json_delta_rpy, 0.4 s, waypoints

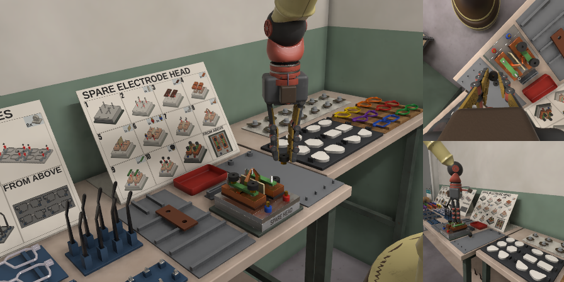R 589 14 954, -1 0 -100, 27 96 0, 23. Base. Camera -192 401 1342, 89 -25 -38, -29 -96 -5

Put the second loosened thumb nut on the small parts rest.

{"arm": {"position": {"x": 17.7, "y": -40.5, "z": -69.3}, "rotation": {"roll": -0.2, "pitch": -0.2, "yaw": -0.1}, "grip": 0.10}, "base": {"forward": 0.7, "left": -0.6, "turn_left": 0.0}}
